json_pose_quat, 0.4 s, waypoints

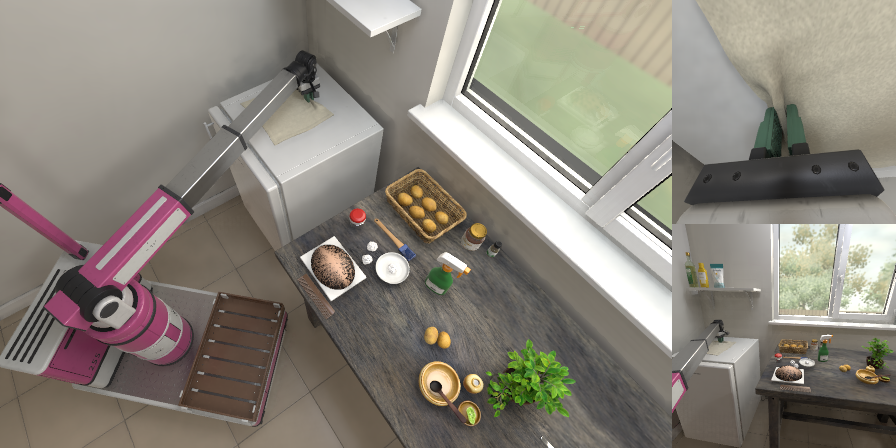R 410 1043 15, 0 0 -100, -71 -70 0, 11. Camera 771 -252 1200, -9 49 -87, 98 18 0
{"arm": {"position": [0.410, 1.043, 0.015], "rotation": [0.001, -0.922, 0.387, -0.001], "gripper": 0.011}}

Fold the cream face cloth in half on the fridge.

{"arm": {"position": [0.410, 1.043, 0.012], "rotation": [0.000, -0.922, 0.387, -0.001], "gripper": 0.007}}
